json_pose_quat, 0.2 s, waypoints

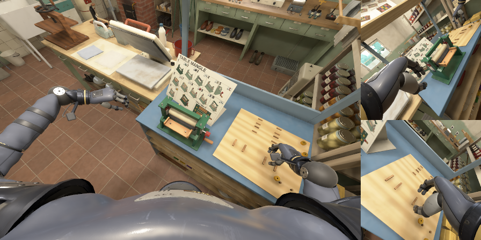R 304 -401 157, 1 3 -100, 94 -35 0, 40, tips 15 19 124, 23 74 125, 6 74 125, -10 40 66, -22 39 60. L 480 301 251, 18 -40 -90, -37 82 -43, 20, tips 15 -30 125, 24 -64 126, 7 -64 126, -10 -40 66, -22 -39 59. Base. Camera 118 4 747, 52 3 -85, 6 -100 0
{"right": {"position": [0.304, -0.401, 0.157], "rotation": [0.010, -0.823, -0.568, -0.012], "gripper": 0.040, "thumb": [0.015, 0.019, 0.124], "index": [0.023, 0.074, 0.125], "middle": [0.006, 0.074, 0.125], "ring": [-0.010, 0.040, 0.066], "little": [-0.022, 0.039, 0.060]}, "left": {"position": [0.480, 0.301, 0.251], "rotation": [0.046, -0.203, 0.954, -0.217], "gripper": 0.020, "thumb": [0.015, -0.030, 0.125], "index": [0.024, -0.064, 0.126], "middle": [0.007, -0.064, 0.126], "ring": [-0.010, -0.040, 0.066], "little": [-0.022, -0.039, 0.059]}, "base": [0.000, 0.000, 0.000]}

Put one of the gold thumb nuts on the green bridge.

{"right": {"position": [0.279, -0.435, 0.129], "rotation": [0.007, -0.890, -0.456, -0.007], "ring": [-0.009, 0.040, 0.066], "little": [-0.021, 0.039, 0.060]}, "left": {"position": [0.481, 0.301, 0.251], "thumb": [0.015, -0.029, 0.125], "middle": [0.007, -0.065, 0.126], "ring": [-0.010, -0.040, 0.065], "little": [-0.021, -0.039, 0.059]}}
